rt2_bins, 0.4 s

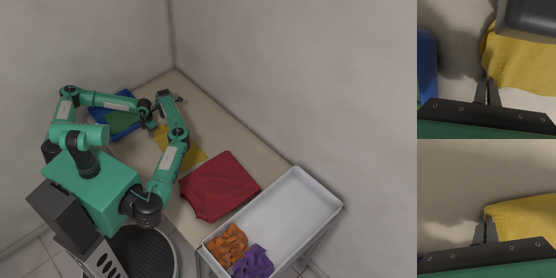R 680 135 13, -3 -11 -99, -30 -95 11, 3. L 560 179 14, -3 -10 -99, -30 -95 10, 4. Base. Camera -299 -758 1543, 52 33 -79, 54 -84 0

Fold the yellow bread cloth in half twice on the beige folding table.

0 128 129 150 139 125 128 242 128 129 150 137 125 127 241 128 128 128
